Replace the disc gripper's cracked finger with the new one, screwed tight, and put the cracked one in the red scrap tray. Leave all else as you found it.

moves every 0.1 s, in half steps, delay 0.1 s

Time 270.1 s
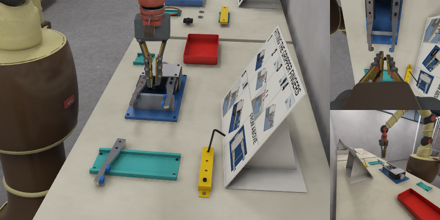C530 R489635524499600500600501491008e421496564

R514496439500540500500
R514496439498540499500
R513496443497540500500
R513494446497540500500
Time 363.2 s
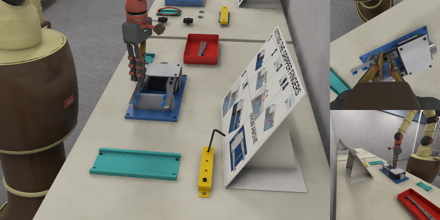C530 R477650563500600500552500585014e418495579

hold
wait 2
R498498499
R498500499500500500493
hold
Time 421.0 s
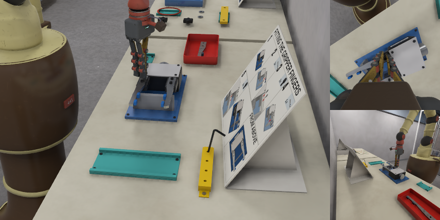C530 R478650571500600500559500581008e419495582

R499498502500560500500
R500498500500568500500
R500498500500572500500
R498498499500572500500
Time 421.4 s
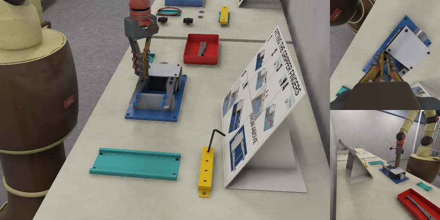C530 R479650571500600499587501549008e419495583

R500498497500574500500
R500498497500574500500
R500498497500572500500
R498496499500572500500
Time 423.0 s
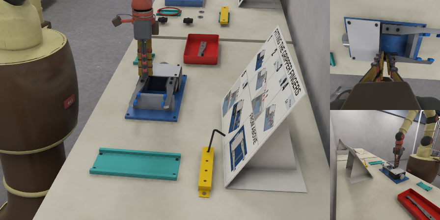C530 R481650570500600500490500401008e420496582

R494496495499572502500
R494496495499572502500
R493496496500572500500
R493496496500572500500
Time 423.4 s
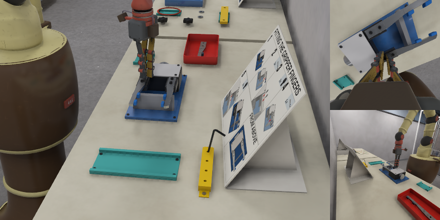C530 R480650569500600500440500420008e420496582

R493496496500564500500
R493496496500554500500
R493496496499540502500
R493496496499528502500
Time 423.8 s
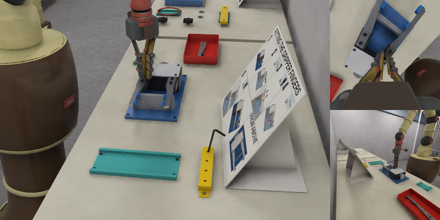C530 R480650569501600501410501457008e420496581

R493496496500514500500
R495496496500504500500
hold
hold
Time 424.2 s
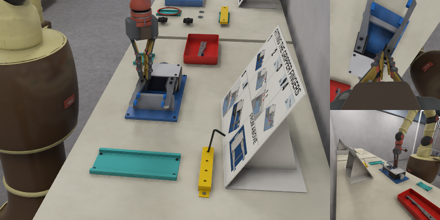C530 R480650569501600500405501470008e420495581

R498498499500500500500
hold
hold
hold
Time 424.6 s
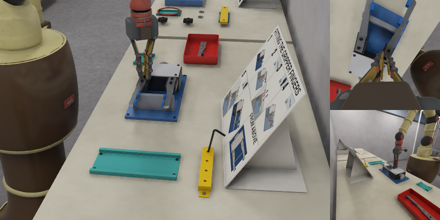C530 R480650569501600501404501471008e420496581

R498498499500500500500
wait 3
R498498499500500500506
hold
hold
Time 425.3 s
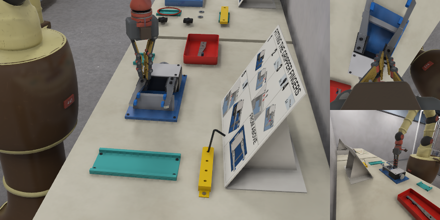C530 R480650569500600501404501471008e420496581

hold
hold
hold
hold
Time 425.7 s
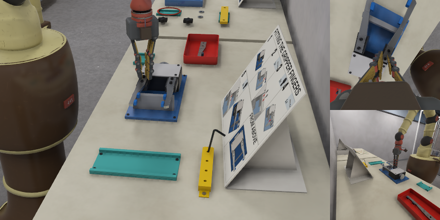C530 R480650569500600501404501471014e420496581

hold
hold
R496496499500490500500
R496496499500476500500
R498496499500460500500
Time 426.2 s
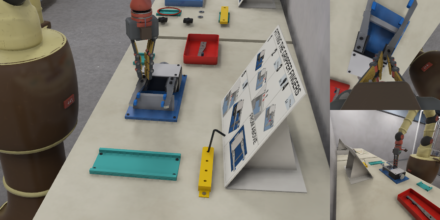C530 R480650569500600501406500466014e420496581

R500496500500444500500
R500496500500430500500
R502496501500418500500
R500496503500410500500
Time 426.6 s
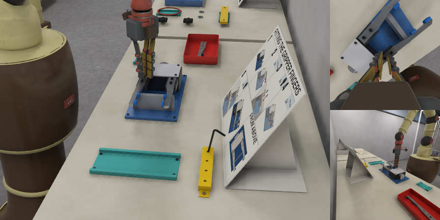C530 R480650569500600501430500428014e420496582

R499498504500408500500
R499498504500408500500
R499498504500406500500
R497496503500406500500
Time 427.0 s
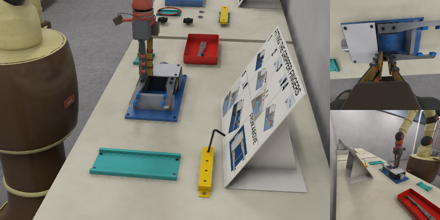C530 R481650570499600500492500400014e421496582

R496496505500408500500
R496496505500408500500
R496498502500408500500
R494496501501408498500
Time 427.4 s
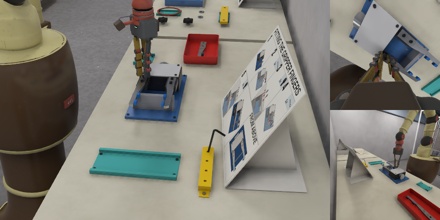C530 R480650571499600500557500418014e421496583

R493496502501408498500
R493496502500406500500
R492498501500406500500
R493498499500408500500
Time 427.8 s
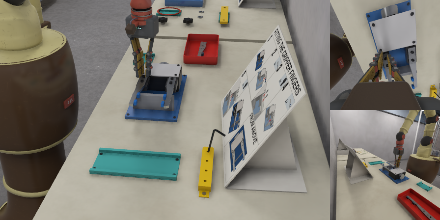C530 R480650571499600500597500474014e420495583

R493498499500408500500
R491498498500408500500
R493498496500408500500
R493496496500414500500
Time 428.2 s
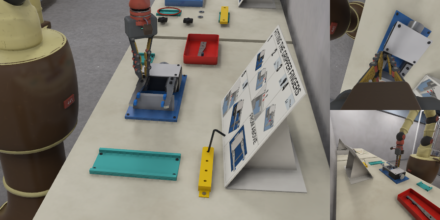C530 R479650571500600499591500541014e419495583

R494496498500426500500
R495498496500442500500
R495498496500456500500
R497498497500474500500
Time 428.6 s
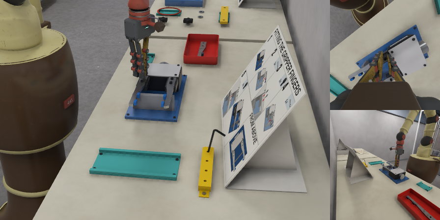C530 R478650571500600499559501580014e419495583

R497496497500490500500
hold
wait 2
R500496500
R500496500500500500493
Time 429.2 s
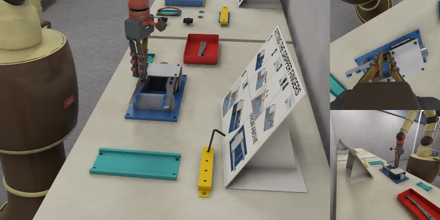C530 R478650570500600499553501585014e419495583

hold
hold
hold
hold
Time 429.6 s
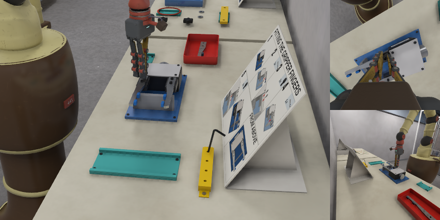C530 R478650570500600499553501585014e419495583

hold
hold
hold
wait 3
R498496499500510500500
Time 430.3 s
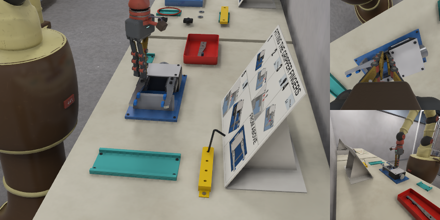C530 R478650571500600499553501585008e419495583

R498498499500522500500
R497498500501536498500
R497496500501548498500
R499496502500560500500
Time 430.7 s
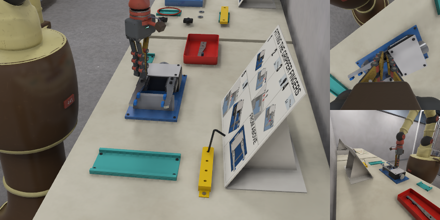C530 R478650571500600499565500576008e419495583

R500496500500568500500
R500496500500572500500
R500496500500572500500
R500498500500572500500
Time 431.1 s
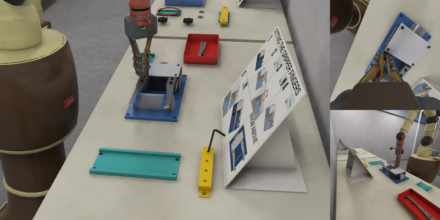C530 R479650571500600500593500537008e419495583

R500498500500574500500
R501498498500574500500
R500498497500572500500
R500498497500572500500
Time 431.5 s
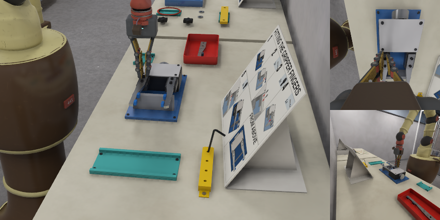C530 R480650571499600500599500483008e420495583

R500498497500574500500
R500498497500574500500
R498498496500572500500
R498498496500572500500
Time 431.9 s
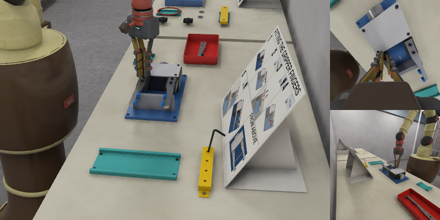C530 R480650571499600500575500434008e420496583

R498498496500574500500
R497498495500574500500
R497498495500572500500
R497498495500572500500
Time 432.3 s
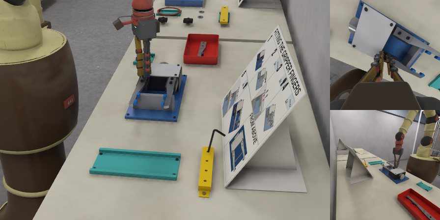C530 R481650570500600500530500405008e421496582

R498496496500572500500
R498496496500574500500
R498496496500574500500
R498496496500572500500
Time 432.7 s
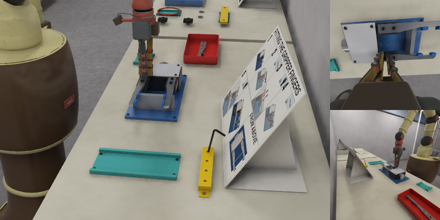C530 R481650569499600500476500403008e421496582

R497496497498572499500
R495496496498572499500
R495496496500572500500
R495496496500564500500
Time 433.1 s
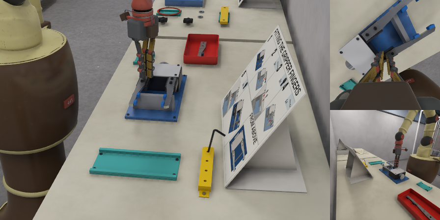C530 R480650569500600500434500425008e421496582

R495496496500554500500
R495496496501540498500
R497496497501528498500
R497496497498516499500
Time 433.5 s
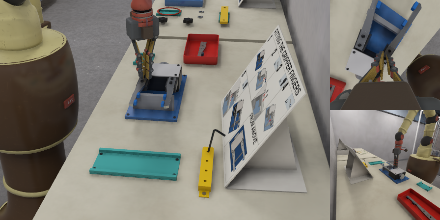C530 R480650569500600501407500463008e420496581

hold
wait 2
R497496497500498500506
hold
hold
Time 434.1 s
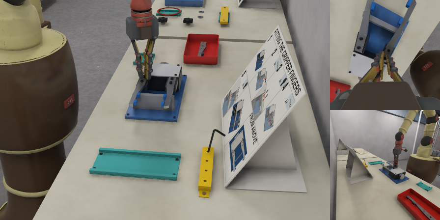C530 R480650569500600500405500470008e420496582

hold
hold
hold
hold
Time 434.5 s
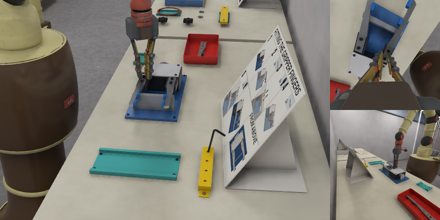C530 R480650568500600500405500470014e420496581

hold
R500498500500492500500
R500498500500480500500
R500496500500464500500
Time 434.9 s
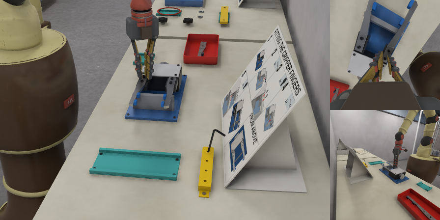C530 R480650569500600500406500465014e420496582

R499496502500448500500
R499496502500432500500
R500498503500418500500
R502498501500410500500
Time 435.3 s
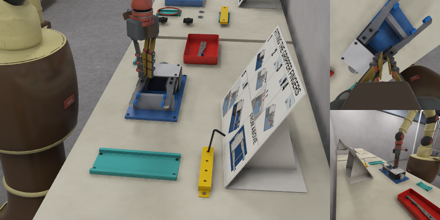C530 R480650569500600500429500429014e420496582

R500498503500408500500
R500498503502408501500
R497498503502408501500
R496496502500408500500
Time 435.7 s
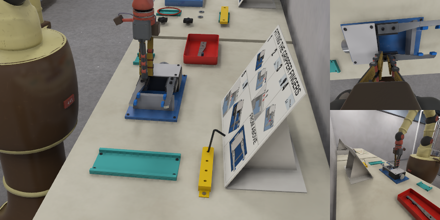C530 R481650570499600500490500400014e421496582

R495496503501406498500
R495496503501406498500
R495498503500408500500
R495498503500408500500
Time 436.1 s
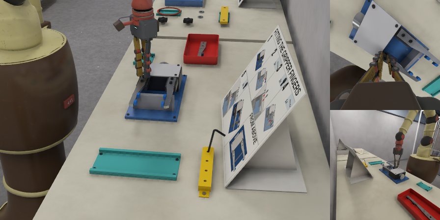C530 R480650571499600500556500417014e421496582

R496496502500408500500
R494496501500408500500
R494496501500406500500
R493496499500406500500
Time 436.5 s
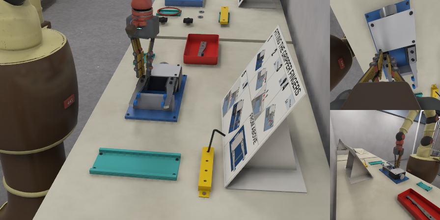C530 R480650571499600500596501472014e420496583

R491496498500408500500
R491498498500408500500
R493498496501408498500
R494498498501414498500
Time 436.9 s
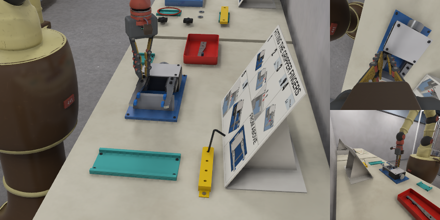C530 R479650571499600499592501540014e420495583

R494496498500424500500
R494496498500440500500
R497496497500456500500
R497498497500472500500
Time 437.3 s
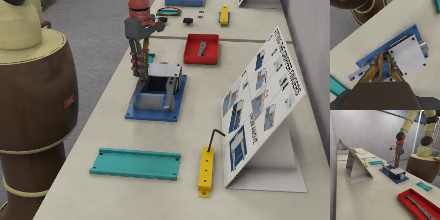C530 R478650571500600499560500580014e419495583

R497498497500488500500
hold
R498496499500500500500
hold
hold
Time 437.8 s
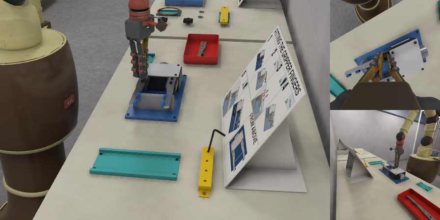C530 R478650570500600499553501585014e419495582

hold
R496498499
R496500499500500500493
hold
hold
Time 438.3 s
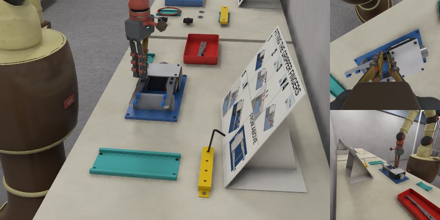C530 R478650570500600499552501585014e419495582

hold
hold
hold
hold
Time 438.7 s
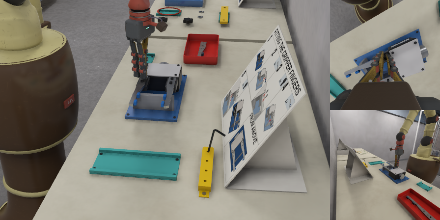C530 R478650571500600499552501585009e420495582

hold
R497496500500502500500
R497496500500510500500
R497496500500522500500
R499496502500536500500
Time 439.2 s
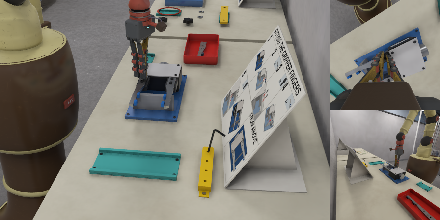C530 R478650571500600499557501582008e420495583

R499496502501548498500
R499496502501560498500
R499496502500568500500
R500496500500572500500
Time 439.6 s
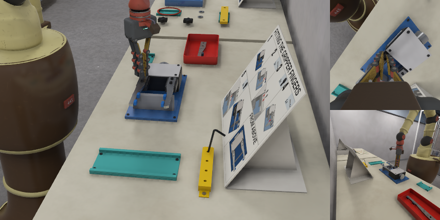C530 R479650571500600499584500554009e420495583

R500496500500572500500
R500496500500572500500
R498496499500572500500
R500496497500574500500
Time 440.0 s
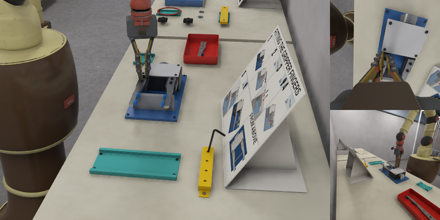C530 R479650571499600499600501504008e420495583

R500496497500574500500
R500496497500572500500
R500496497500572500500
R498496496500572500500
